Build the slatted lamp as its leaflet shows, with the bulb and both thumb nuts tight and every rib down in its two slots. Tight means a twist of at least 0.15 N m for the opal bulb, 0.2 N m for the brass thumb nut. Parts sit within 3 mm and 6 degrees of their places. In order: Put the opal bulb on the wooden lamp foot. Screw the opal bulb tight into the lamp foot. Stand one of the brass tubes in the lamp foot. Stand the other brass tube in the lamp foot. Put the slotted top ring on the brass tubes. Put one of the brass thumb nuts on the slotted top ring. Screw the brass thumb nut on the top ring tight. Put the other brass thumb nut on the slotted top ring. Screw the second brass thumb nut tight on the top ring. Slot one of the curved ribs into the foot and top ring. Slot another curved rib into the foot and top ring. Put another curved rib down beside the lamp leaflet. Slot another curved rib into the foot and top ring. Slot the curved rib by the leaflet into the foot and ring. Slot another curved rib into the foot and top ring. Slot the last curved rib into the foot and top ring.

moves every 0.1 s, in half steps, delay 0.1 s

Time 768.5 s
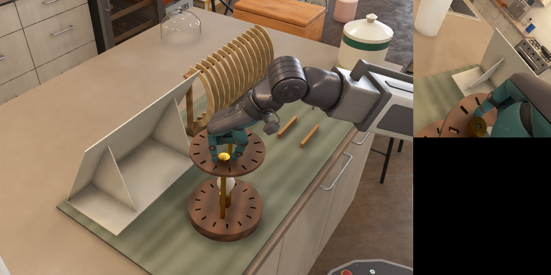C540 R507650417500600500402500521005t503529622i527565623m507534576r492529571l483531562e558609419

Rt500511499i501490498m500500502r500500502l500501502
Rt510515498i493485496m500500502
Rt515518496i491482494
Rt516512498i493487496r500501501l500500501
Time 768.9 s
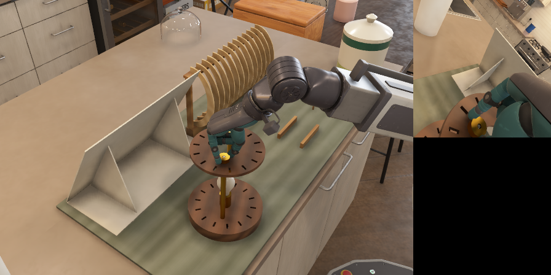C540 R507650417500600500402500521000t502536622i527558622m507535578r492529573l483532564e558609419

hold
Rt516513496
Rt516514495i494486495m499500502
Rt517515494r500500501
Rt517515493i493485494l500500501
Rt518516493
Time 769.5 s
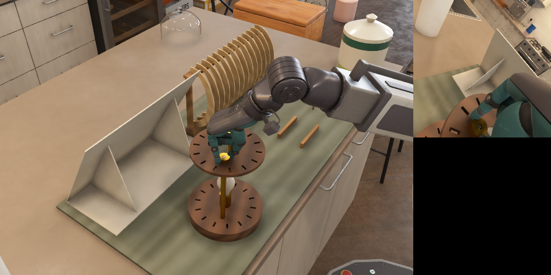C540 R507650417500600499402500520000t502535621i523561622m506534579r492530574l483532565e558609419

hold
Ri499481494
Rt509496501i498502500
Rt508493501i499505501
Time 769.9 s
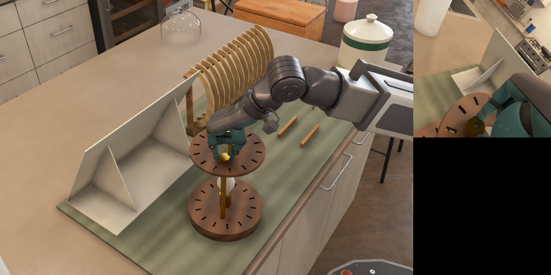C540 R507650418500600500402500520001t506533621i516563622m506534580r492530574l483531565e558609420

Rt508493501i500506501
Rt500497500i504503501
Rt491501500i510499501
Rt486505500i513495500
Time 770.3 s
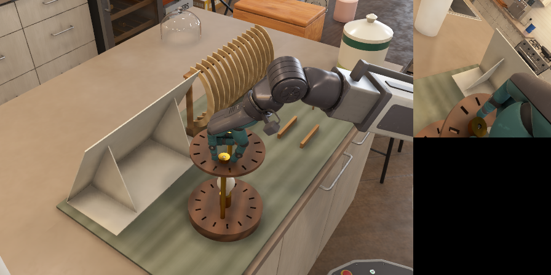C540 R507650417500600500402500521009t507527622i523568623m506535580r492530574l483531565e558609419

Rt488507500i512493499
Rt496509499i504491498
Rt507514499i496487497
Rt513518497i491482495
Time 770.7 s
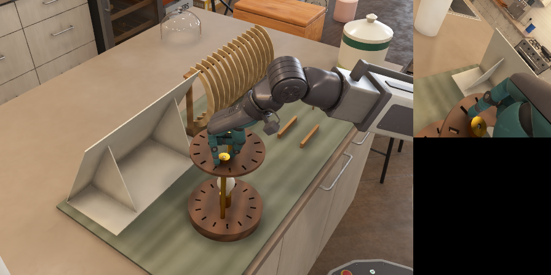C540 R507650417500600500402500521000t501535622i529558622m506535580r492530574l483531565e558609419

Rt516512498i493486496
hold
Rt516513496i494487495
Rt516514495i493487495
Rt516514494i493486495
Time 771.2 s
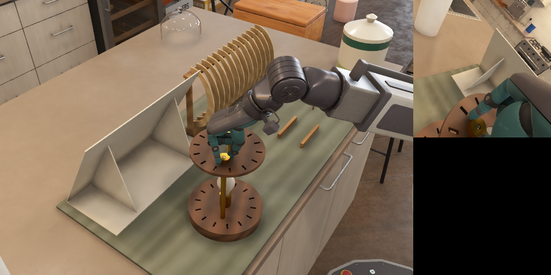C540 R507650417500600500402500520000t503535622i526559622m506535580r492530574l483531565e558609419

R499500504t516515493i493485494
Rt517516493m500500501
Ri495483494
hold
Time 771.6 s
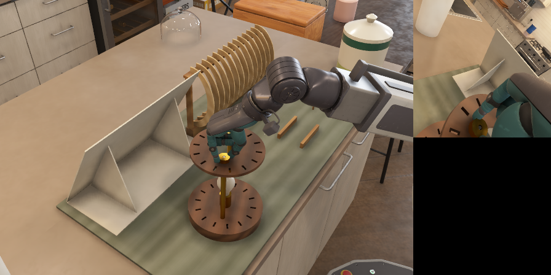C540 R507650418500600500402500520000t504534621i519562622m506535581r492530574l483531565e558609420

Rt512516494i499482494
Rt509508497i500490498
Rt508497500i499501500
Rt509492501i500506501
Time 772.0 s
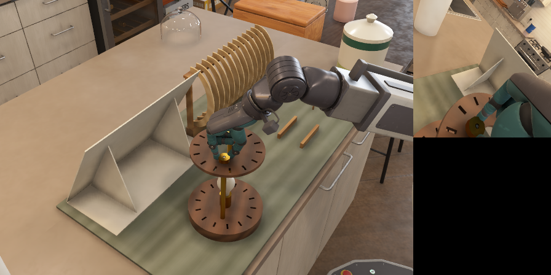C540 R507650418500600500402500520003t507531621i516564622m506535581r492530574l483531565e558609420

hold
hold
hold
hold
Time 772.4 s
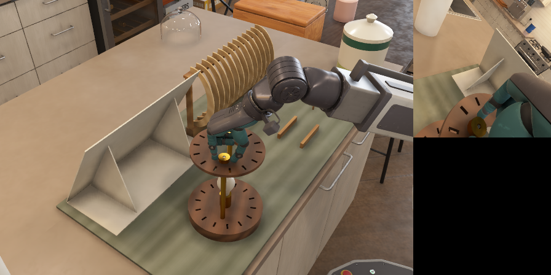C540 R507650417500600500402500521011t515526622i516568623m506535581r492530575l483531565e558609419

hold
Ri499501500m500501504r499501502l500500502
Rm500502506r499501503l499501505
Rt500501500i499500500m500501503r499501503l499501505
R499494502t500499500i500502500m500501502l500501502
R499486502m500500501l500500502
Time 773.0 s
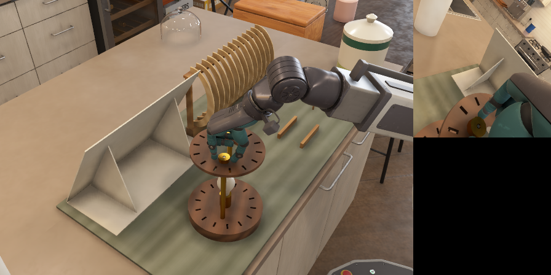C540 R507649417500600500402500521012t515526622i515569623m506536585r491531578l482532570e558608419

R499478504
R499472504m500500501
R499468504
R499468502
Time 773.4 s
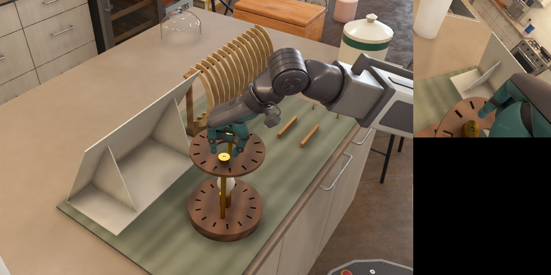C540 R507644417500600500402500521013t515525622i515571623m506536587r491531578l482532570e558604419

R499478504
hold
hold
hold
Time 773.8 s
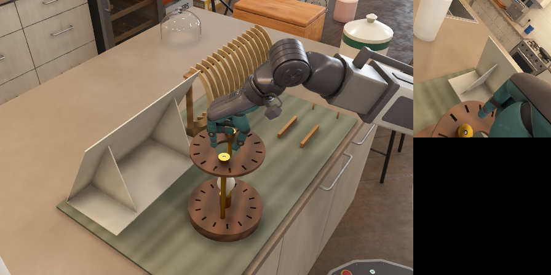C540 R507641417500600500402500521014t515525622i515571623m506536587r491531578l482532570e558601419

R499500502t500498501i500503500m500501502
Rt500489502i501512500m499508514
Rt500477502i504524498m498526529
Rt501472500i507527496m500555533
Rt501475498i507521496m501553522
Ri505511497m502542508
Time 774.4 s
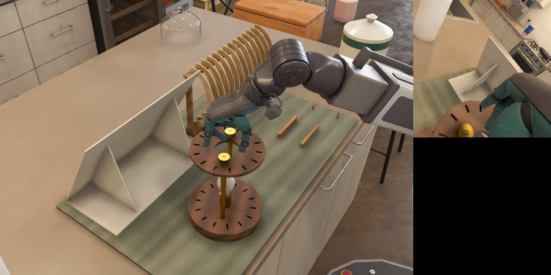C540 R507641417500600500402500521079t515497623i521599620m505583623r491531578l482532570e558601419

Rm501522500
hold
hold
R499492504e500492500
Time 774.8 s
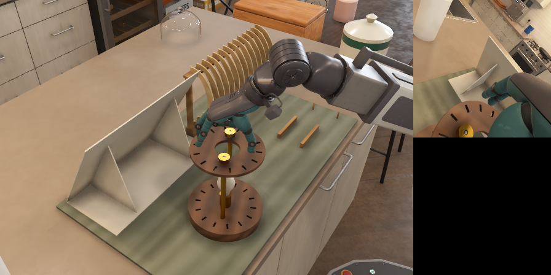C540 R507641417500600500402500521093t515490622i523603619m506605623r491531578l482532570e558601419

R499480504e500480500
R499466504e498466499
R499464502e500464500
R499472502e499474497
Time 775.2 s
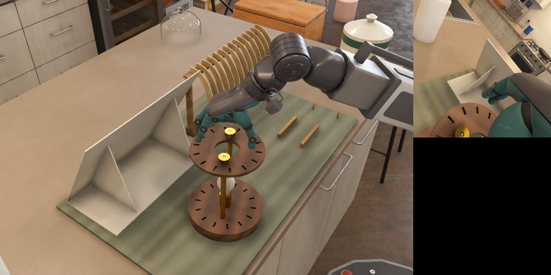C540 R507636417500600500402500521093t515490622i524603619m506605623r491531578l482532570e558595419

hold
hold
hold
hold
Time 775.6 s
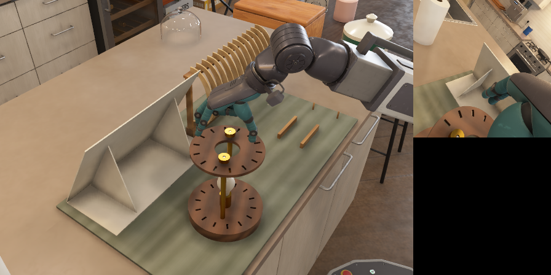C540 R507634417500600500402500521093t515490622i524603619m506605623r491531578l482532570e558594419

hold
B501502500
B503512499
B506527498
B509541498
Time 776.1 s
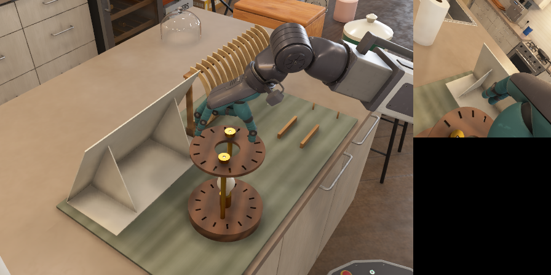C540 R506633416499600499402499521093t515490622i524603619m506605623r491531578l482532570e555594415

B511548498
B510548498
R499500504 B508539498
B505524498
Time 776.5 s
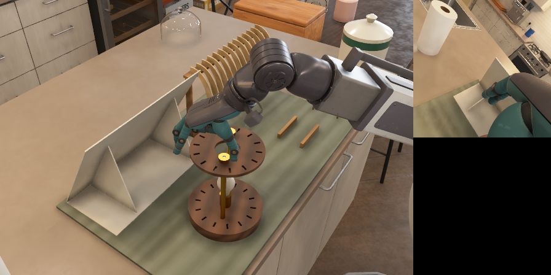C540 R494634399500600500402500521093t515490622i524603619m506605623r491531578l482532570e544594399

hold
hold
hold
hold
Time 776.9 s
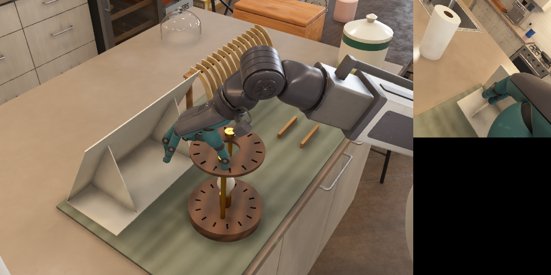C540 R493633397499600499402500522093t515490622i524603619m506605623r491531578l482532570e543594398

hold
hold
hold
R498500512500498500500t500502500i500499500m500498500
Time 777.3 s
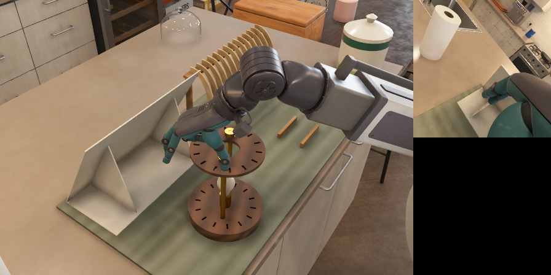C540 R492634396500600500402500522093t515490622i524603619m506605623r491531578l482532570e543594398

R499500523500496500500t500506500i500496501m500495500
R500498540502492501500t500509500i500493502m500492500
R502498553504490501500t500510500i500491503m500490500
R500496570504486501500t500511500m500489500
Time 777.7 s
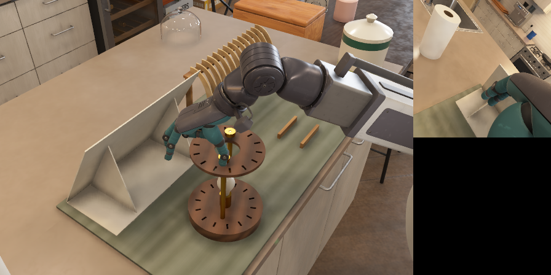C540 R492633403499600501401499517083t516499622i523597621m506598623r491531578l482532570e543594404

R500496578503484503500t499511500i500494502m500489500
R499496582505484504500t499511500i500493501m500489500
R499496582506486502500t500509500i500491501m500489500
R497496581506486502500t500506500i500489500m500489500
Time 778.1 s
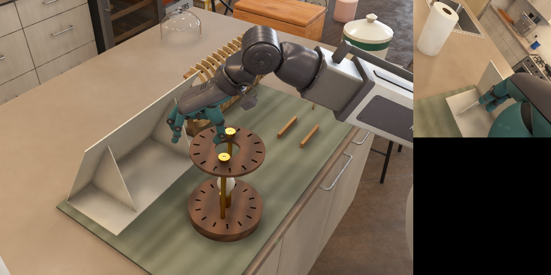C540 R492633417497600504400497506062t515510622i523589623m506585623r491531578l482532570e544594418

R499496582507484504500t500505500i500489500m500488500
R501496580507484504500t500505500i500489500m500488500
R502496578507484504500t500505500i500489500m500489500
R502496578509484505500t500506500i500489500m500489500
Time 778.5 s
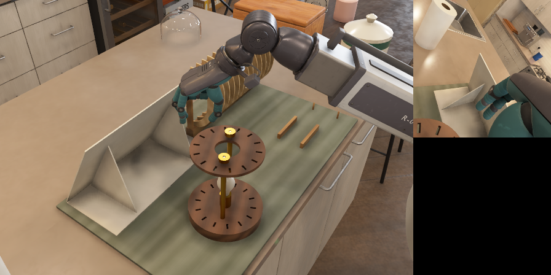C540 R493632434494600508400494495041t515517622i523576623m506571623r491531578l482532570e545594433

R502496578509484505500t500507500i500489500m500494500
R502498578510484503500t500507500i500495500m500496500
R499498582510484503500t500509500i500495500
R499498582510482503500t500510500
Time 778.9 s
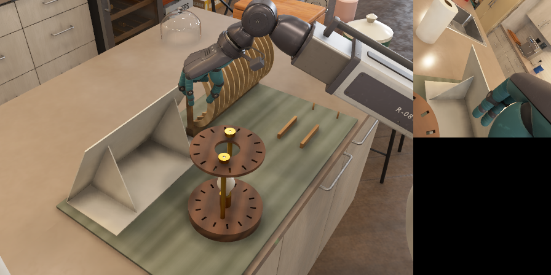C540 R493631450490599513402492482024t515525622i523565623m506563623r491531578l482532570e546593447

R499498582510482503500t501510497i499492499m500494498r500500498l501500499
R497500579510482503500t500501500i500499500m500499500r500500499l500501500
R497500579510480503500t500501500
R497502579510478501500t500507498i500497499m500497499r500499499l501500500
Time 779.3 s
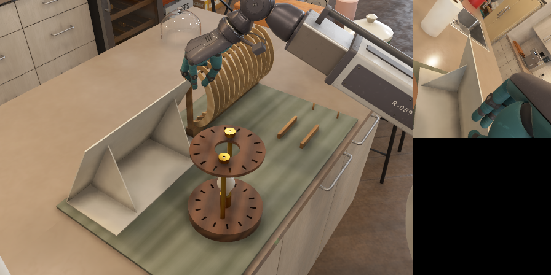C540 R493631467485597518406491468012t516533621i523560622m506560622r491532578l482532570e546593462

R497502579510476501500t500501500i500501500m500501500r500499500l501500501
R498504577510476501500r500499500
R499506580512474502500m500503501r500501500
R499508580510472501500
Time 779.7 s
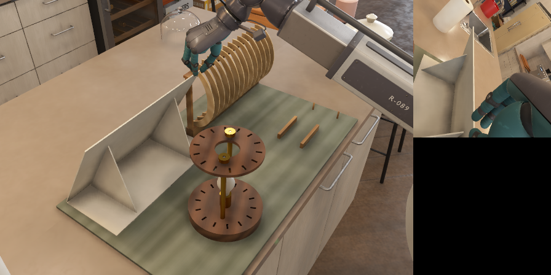C540 R492631483481596522413493452011t515534621i523561622m506561623r491531578l482532570e544593478

R499508580510470501500r500500499
R499512575508468501500
R500520571508468501500
R500530565508468501500
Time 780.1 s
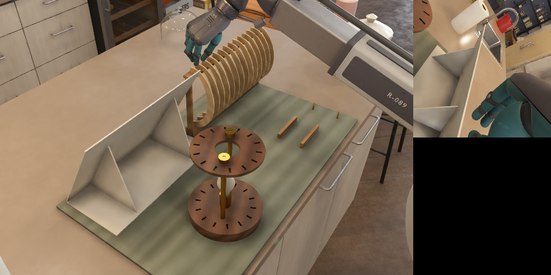C540 R492633499474594523426497433013t515533622i523562622m506561623r491531578l482532570e541595496

R502538559506470500500
R498542539504480499500
R493542521503490499500
R492534510501496498500
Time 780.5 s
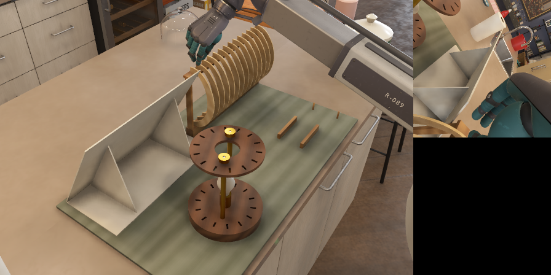C540 R492641509470593522440499420013t515533622i523562623m506561623r491531578l482532570e539601507

R494522506
hold
hold
hold
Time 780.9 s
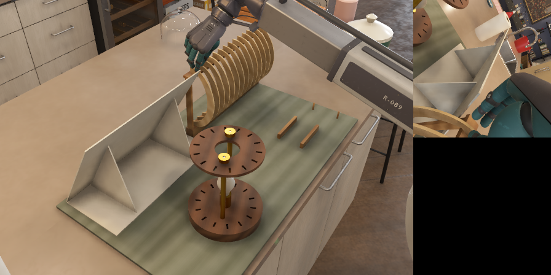C540 R491645510470593522440500420013t515533622i523562623m506561623r491531578l482532570e538603508

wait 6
R499502497
hold
R498500499
hold
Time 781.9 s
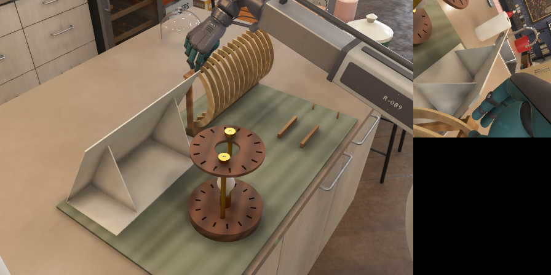C540 R491645510470593522440500420013t515533622i523562623m506561623r491531578l482532570e538604507

hold
Rt500501501i500501501m500499500
R498502499t500500501i501500500
R496504501502498501500t500507498i500498500m500496499r500500498l500500499
R496506501t500502500i500499500m500499500r500500499l500500501
R497508503t500502499i500501500m500499499l500500501
R497510503t501508497i499497499m500496498r500499498l501500499
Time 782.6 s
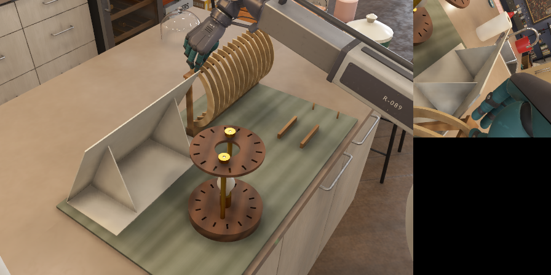C540 R491646510470593523441500419008t515537621i524561623m506559623r491531578l482532570e537604507

R496512505t500499500i500499499m500501500r500499500l500501501
R496512505i500499500r500500501
R496510505r500500501
R497508503
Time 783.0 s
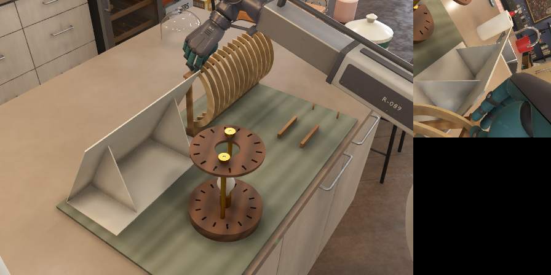C540 R490649511470593523441500419008t515537621i523560622m506559622r491531579l481533571e537606508

R497508503l501500500
hold
R497504501
hold
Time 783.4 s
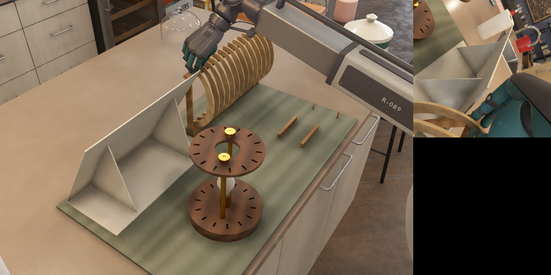C540 R490650511470593523441500419009t515536621i523560622m506560623r491531579l482533570e537607508

hold
hold
Rt500502500i500497499m500497500
R501500503t500504500i500496499m500496500
Ri500497499m500496500
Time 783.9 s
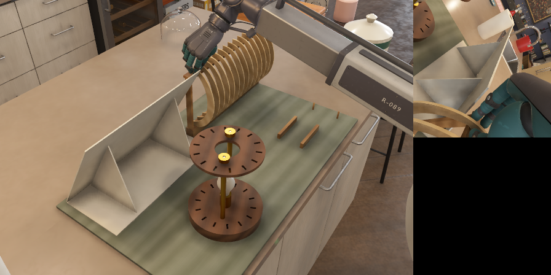C540 R490650511470593523441500419005t515537622i523558622m506558623r491531579l482532570e537608508

Rt500504500i500501500m500496500
Rt500503500m500495500
Rt500498500i500502501m500501500
Rt500503499i500504501m500498499r500500499
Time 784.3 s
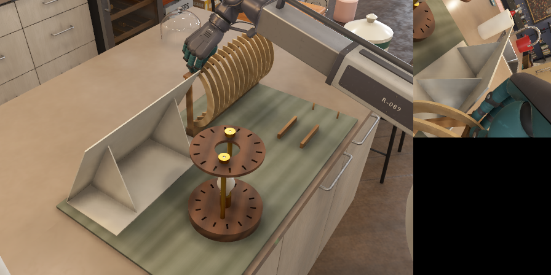C540 R490650511470593523441500419004t515538622i524559622m506556623r491531579l482532570e537607508

Rt501508497i500502501m500496498r500499497l501499498
Rt501512495i499498499m500493497r500499496l501499496
Rt501510496r500499496l502499496
Rt501510496i499496499m499492496r500499496l502499496
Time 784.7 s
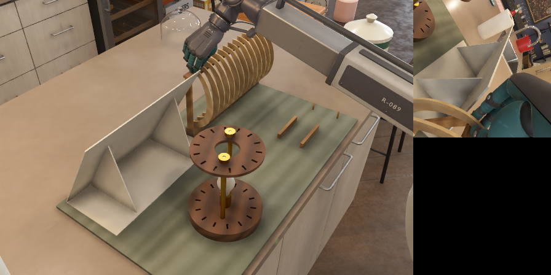C540 R490650511470593523441500419000t515542621i523558622m507556623r492530575l483531566e537608508

Ri500498500m499491496r500499496l502500496
Rr500499496l501499496
Rr500499496l501499496
Rr500499496l500499496
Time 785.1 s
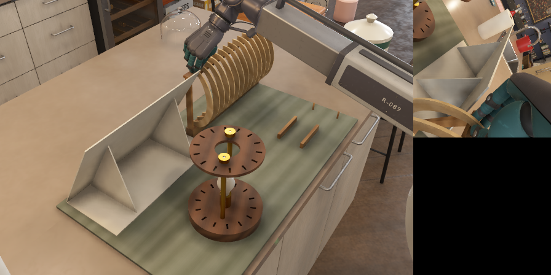C540 R490650511470593523441500419000t515542621i523558622m507555623r492529570l484530560e537608508

R500498500
R500494500r500499496
R500492500r500499496l500501499
R500490500
R500490500
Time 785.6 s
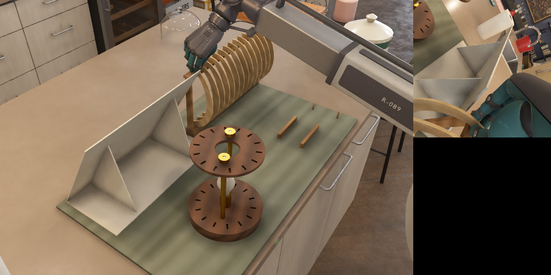C540 R490649511470593523441500419000t516541621i523558622m507555623r492528567l483530558e537606508

R500490500r500500497l500501499
R500488500
R500488500
R499488502
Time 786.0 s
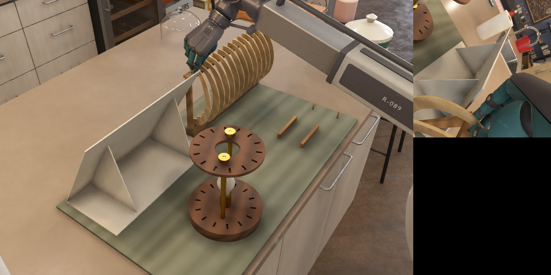C540 R490647511470593523441500419000t516542621i523559622m507554623r492528565l483531557e537605508

R499488502
R497488501
R498488499
R498490499
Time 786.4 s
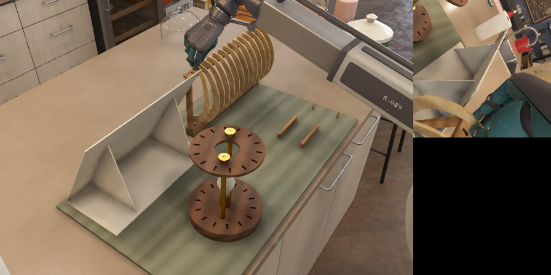C540 R490644511470593523441500419000t516542621i523559622m507554623r492528565l483531556e536602508

R498490499
R497490501t499509497m499493497r500501498
R499488502
R499488502
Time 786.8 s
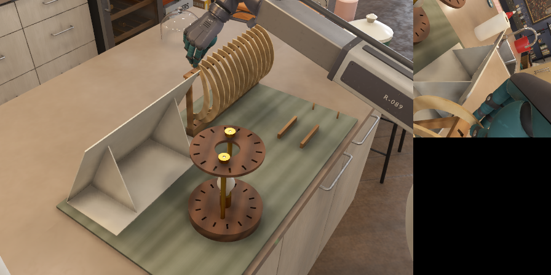C540 R489642511470593523441500419000t516542621i523559622m507554623r492528564l483531556e536600508

R500488500
R500490500
R500490500
hold
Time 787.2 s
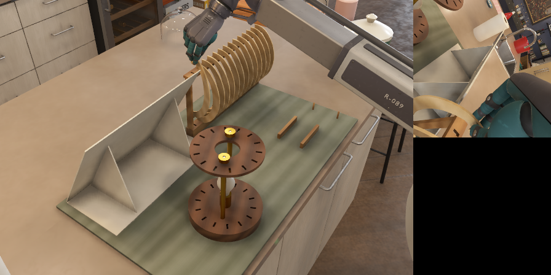C540 R490640511470593523441500419000t516542622i523559622m507555623r492528564l483531556e536598508

R497498501
hold
hold
hold
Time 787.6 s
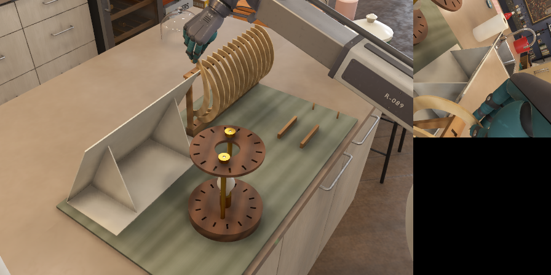C540 R490639511470593523441500419000t516542622i523559622m507555623r492528564l483531556e536598508

R505498497
R513494492
R526490485
R537486478
R544488468500504500500
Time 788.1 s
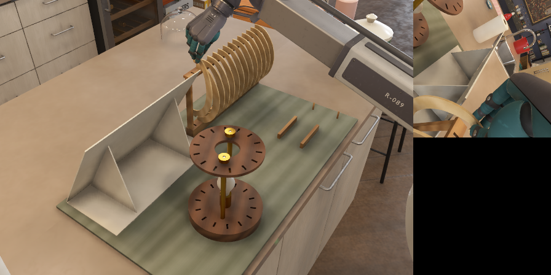C540 R493638509470593523441500419000t516542622i523559622m507555623r492528564l483531556e541597505

R546490462500510500500
R538494460500518500500
R526496458502528501500
R517498459502532501500
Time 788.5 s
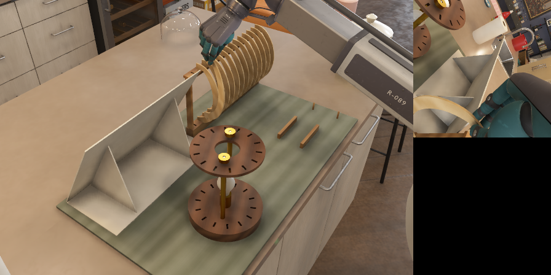C540 R502636501472592526433500425000t516542622i523559622m507555623r492528564l483531556e551596493

R514500463500532500500
R510502463498532499500
R505502464498534499500
R502502463498534499500
